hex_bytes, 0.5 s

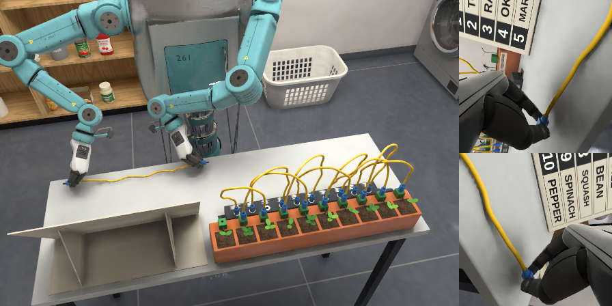R -515 958 792, -55 82 -15, 22 -2 -97, 1, tips 14 35 124, 16 58 125, 6 44 65. L -109 957 869, 57 82 8, -17 3 98, 1, tips 14 -36 124, 16 -59 125, 6 -44 65. Base. Camera 987, -1 72 69, 100 1 0

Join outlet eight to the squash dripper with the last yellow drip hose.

9289C457A7B19C9A01FFF7E674D8677D98A886780180E7F064E6D07AC82EA45652FFF7E688F84D7D977F84D8017F27E8800800800
